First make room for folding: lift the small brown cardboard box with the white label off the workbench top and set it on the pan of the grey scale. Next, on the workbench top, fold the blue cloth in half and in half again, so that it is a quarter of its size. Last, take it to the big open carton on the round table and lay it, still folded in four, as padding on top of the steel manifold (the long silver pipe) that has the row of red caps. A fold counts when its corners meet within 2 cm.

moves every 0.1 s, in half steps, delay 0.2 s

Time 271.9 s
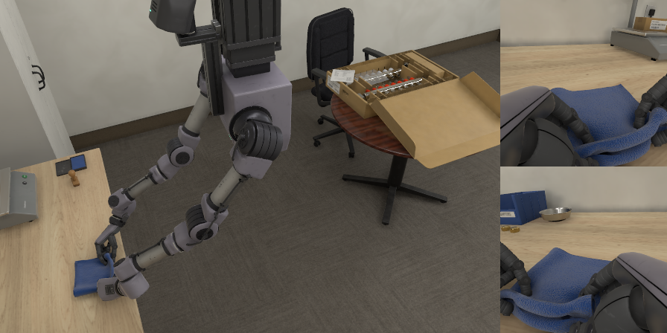C540 R354825502520577440407495463001t515539625i522566626m505544574r489540566l473538560e428741561 L362825476483577561598505521003t515464625i522436626m505457574r489460566l473462559e455741470

Lt500494499
Rt500505498i499493498 Lt499496499
R507506502t501511496i499487497m500500497r500500498l500500498 Lt500494498i500508498m500500499
Rt501514495i499484496r500500497 Lt500490496i499512496m500500497r500500497l500500498
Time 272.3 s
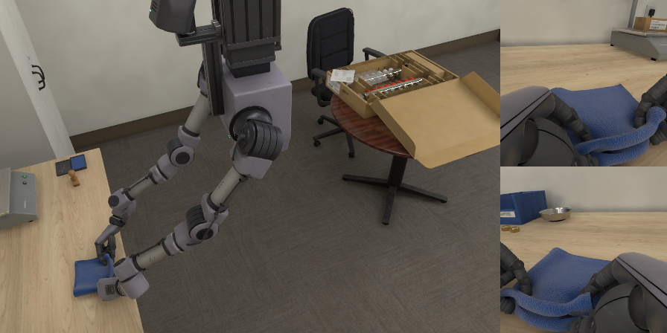C540 R354825502520577440407495463000t515542625i522567626m505544574r489540566l473538560e428741561 L362825476483577561598505521000t516461625i522435626m505457574r489460566l473462559e455741470

Rm500500497l500500497 Lt501487495i499515495
Rt501513495m500500497r500500497 L507506502m500500497r500500497l500500497
Rm500500497r500500497l500500498 Lm500500497r500500497
R507508502t501513495m500500497l500500498 L507508502m500500497l500500498
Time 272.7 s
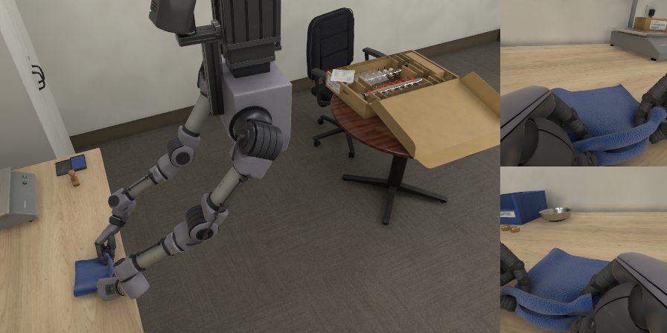C540 R354825502520577440407495463000t515543625i522565626m505544571r489540563l473538557e428742560 L362825476483577562598505521000t516458624i522437626m505456572r489460563l473462558e455741470

Rm500500497r500500497l500500498 Lm500500497r500500497l500500498
R509510501501500502500m500500497l500500498 L507508502498500501500m500500497r500499497l500500498
R509508503501500504500m500500497r500501497l500501498 L509508503497500503500m500500497l500499498
R509508503499498504500m500500497l500501498 L509508503497500505500m500500497r500499497l500499498
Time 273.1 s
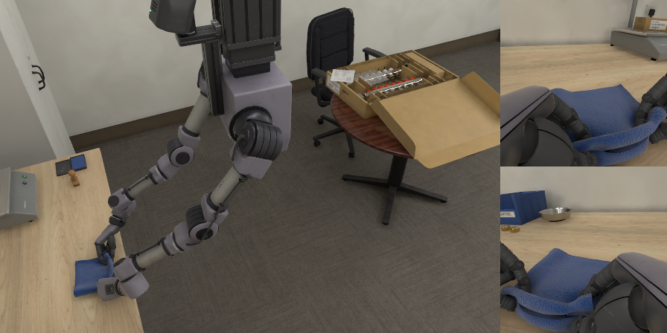C540 R353825502520577440407495463000t515543625i522564626m505544567r489540559l473538555e428742560 L362825476483577561598505521000t516458624i522437626m505456568r489460560l473462555e455741470

R509508503499498504500m500501498r500501498l500501498 L509508501498500507500m500500497r500499498l500499498
R507508502500500506500m500501498r500501499 L507508502498500507500m500499498r500499498l500499498
R509508501500500506500r500501499l500501499 L507508502497500505500m500499498r500499499
R507508502498500507500r500501499 L507508502497500505500l500499499
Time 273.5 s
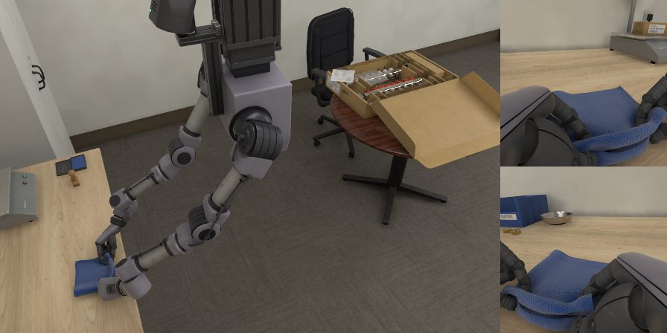C540 R354825502517577439408490463000t515544625i522564626m505544563r488541557l473539552e429742561 L362825476479577560597510521000t517458624i522437626m505456564r488458557l473461552e457742470

Rl500501499 L507506502497500505500
R507508502501500502500 L507506502
hold
R507506502500498500500
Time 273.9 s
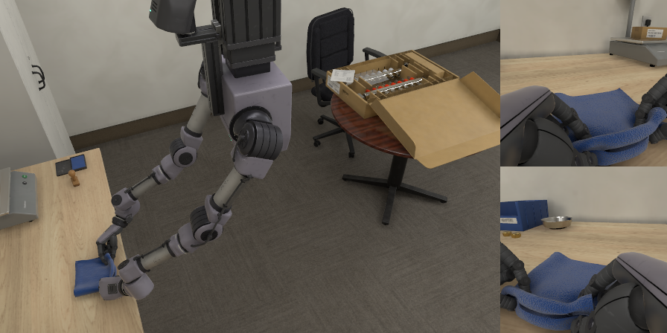C540 R354825502513577438408486463000t515544625i522564626m505545563r488543556l472540551e430743562 L362825477476577559597514521000t517458624i522437626m505455563r488457556l472460551e458743470

hold
hold
R507496502 L505496503
R504482501502500499500 L504482501
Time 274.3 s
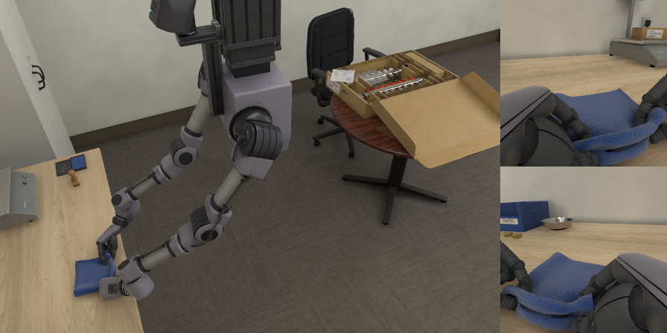C540 R354825502513577438408485463000t515544625i522564626m505545563r488543556l472540551e430743562 L362825477476577559597515521000t517458624i522437626m505455563r488457556l472460551e459743470

R500466500501500502500 L500466500498502501500
R486452496499500504500 L488452496497500505500
R475442494499500504500 L474442492
R472442490499500504500 L472444492499500504500
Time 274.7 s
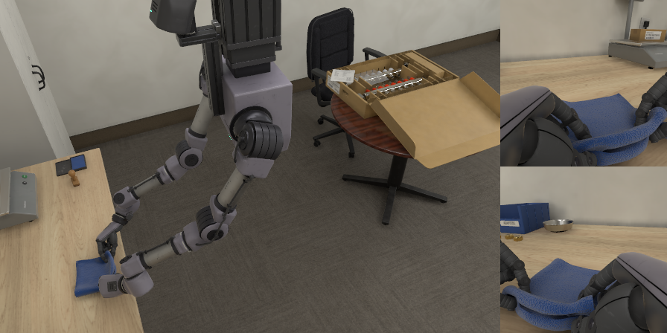C540 R354820502513577438409485463000t515544624i522564626m505545563r488543556l472540551e435746562 L362821476476578559597515520000t516458624i522438625m505455563r488457556l472460551e462746472

R479460492 L477460493
hold
L500500500
R500502500498500501500
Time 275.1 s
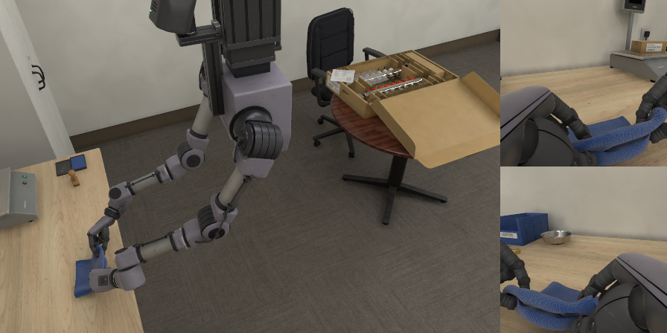C540 R349811500511578438409483463000t515544624i522564626m505545563r488543556l472540551e437746561 L357811475474577558596517520000t516458623i522438625m505455563r488457556l472460551e464746474

R500500500
L500500500
hold
hold
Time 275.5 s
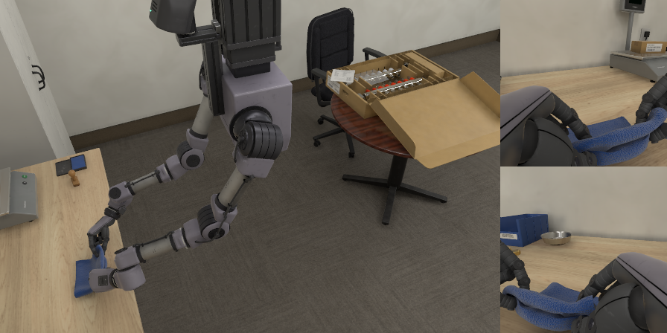C540 R349811501510577437409482463000t515544624i522564626m505545563r488543556l472540551e437746561 L357811475474577558596517520000t516458623i522438625m505455563r488457556l472460551e463746474

R474474492499500503500 L474474492499500503500
R450448483499500504500 L451448485497500505500
R435428481498500507500 L437426481498500507500
R444424485 L445424487498500507500
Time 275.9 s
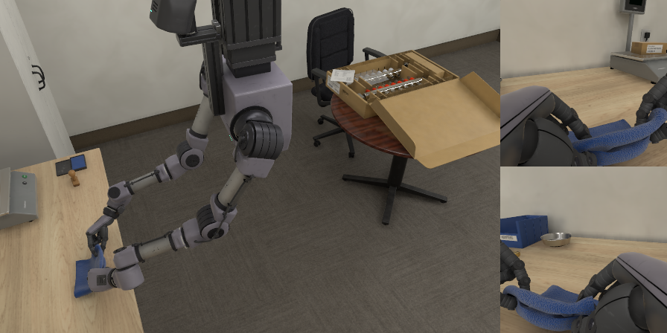C540 R347808500510577437409481463000t515544624i522564626m505545563r488543556l472540551e436746561 L355808474473577558596519520000t516458623i522438625m505455563r488457556l472460551e462746474

R456422489499500504500 L457422491
R461416490498500507500 L461416492499500504500
R463414491498500507500 L463412491498500507500
R467414494498500507500 L468414494498500507500
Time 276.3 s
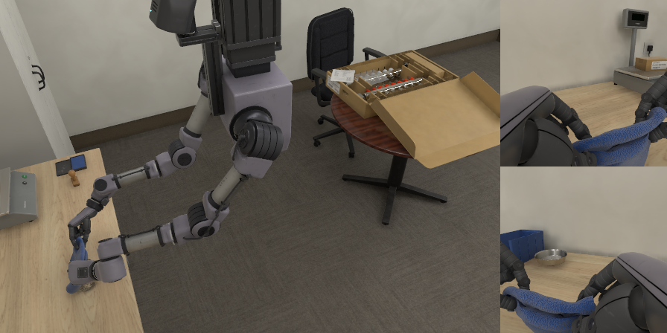C540 R336792497507577436410478463000t515544624i522564626m505545563r488543556l472540551e430742558 L344792472470577557595522520000t516458623i522438625m505455563r488457556l472460551e456742473

R468412494 L468412494
R468412494497498505500 L466412492499500504500
R467414494497498505500 L468414494498500507500
R469422495497500505500 L471420495
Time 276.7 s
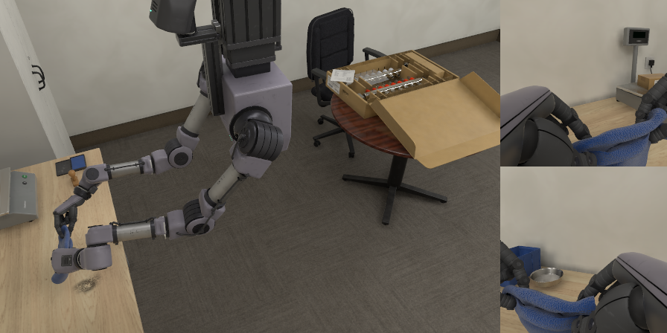C540 R329774495504576435411474463000t515544624i522564626m505545563r488543556l472540551e427739556 L337774470467576556594526520000t516458623i522438625m505455563r488457556l472460551e452739474

R480448498499500504500 L482448497
R493480498 L491480499
hold
L500500500501500502500
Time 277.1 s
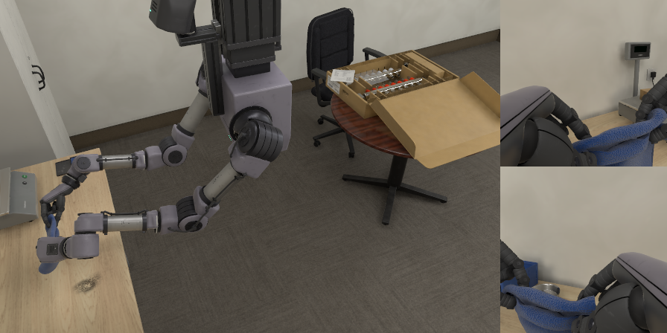C540 R324761494502576435412470463000t515544624i522564626m505545563r488543556l472540551e422736555 L332761469465576555594529520000t516458623i522438625m505455563r488457556l472460551e448736474

hold
hold
hold
hold
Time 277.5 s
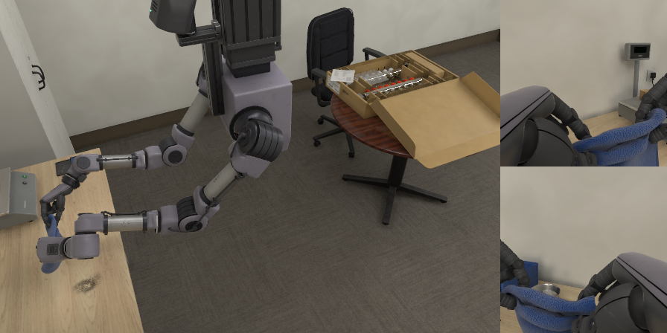C540 R324761494502576435412470463000t515544624i522564626m505545563r488543556l472540551e422736555 L332761469465575555594529520000t516458623i522438625m505455563r488457556l472460551e448736474

hold
hold
hold
hold
